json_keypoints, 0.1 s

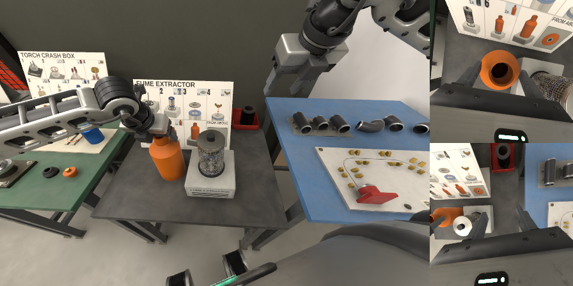R 396 -286 349, 41 -7 -91, -18 -98 0, 61. L 487 44 191, 39 -15 -91, -37 -93 0, 82. Base. Head -17 47. Camera 116 -24 518, 66 -20 -73, -30 -95 0
{"right": {"points": [346.7, -277.6, 458.2, 403.6, -246.8, 349.4, 389.0, -326.1, 349.2]}, "left": {"points": [439.7, 62.4, 299.2, 467.9, -3.6, 190.3, 506.2, 91.2, 190.8]}, "base": [0.0, 0.0, 0.000], "head": [-0.303, 0.814]}

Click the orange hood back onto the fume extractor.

{"left": {"points": [439.7, 62.5, 299.2, 475.4, 15.0, 190.3, 498.7, 72.8, 190.6]}}
